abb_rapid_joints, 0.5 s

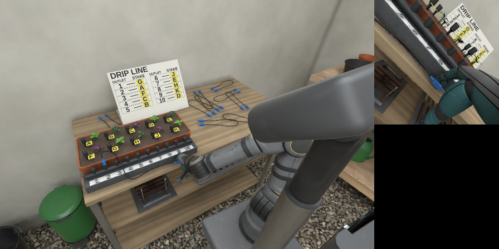R joints 78 18 127 140 96 -47 -75, 377 185 843, 21 -3 -98, 98 3 21, 81, tips 13 -10 103, 18 89 104, 3 89 105. Torso joints 394. Base. Camera -146 396 1544, 71 -32 -63, -41 -91 0
MoveAbsJ [77.8,17.9,126.6,140.5,95.5,-47.1,-74.6], vmax, fine, tool0;
g_MoveTo 80.6;
Set_thumb [12.8,-10.5,103.3];
Set_index [17.7,88.8,104.3];
Set_middle [3.5,89.3,105.2];
Set_torso [394.3];
Set_base [0.0,0.0,0.0];

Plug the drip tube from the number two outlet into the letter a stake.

MoveAbsJ [77.2,19.4,128.6,142.7,96.0,-49.6,-73.2], vmax, fine, tool0;
Set_thumb [13.2,-10.8,103.0];
Set_index [17.7,88.3,104.8];
Set_middle [3.6,88.7,105.4];
Set_base [0.1,-0.1,0.0];
